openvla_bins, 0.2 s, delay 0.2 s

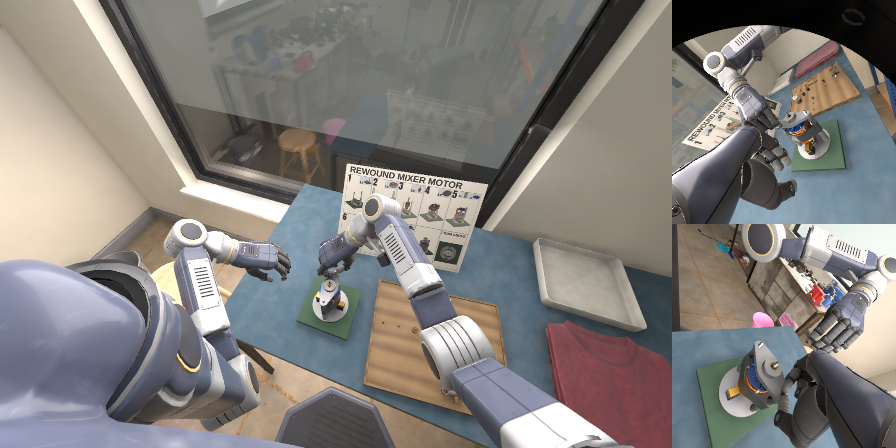R -2 137 705, 0 64 77, -96 21 -18, 0, tips 16 36 106, 19 56 108, 6 44 67, -10 42 59, -21 40 54. L -159 140 674, 20 59 78, -97 23 7, 19, tips 15 -30 125, 21 -64 125, 4 -65 126, -12 -65 122, -28 -67 109. Base. Camera 764, 0 -63 -77

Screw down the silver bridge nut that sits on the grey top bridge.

128 128 128 128 141 144 0 128 129 127 129 127 127 128 128 127 128 128 127 128 128 128 128 128 128 128 128 128 51 128 128 128 128 128 128 128 128 128 128 128 128 128 128 128 128 128 128
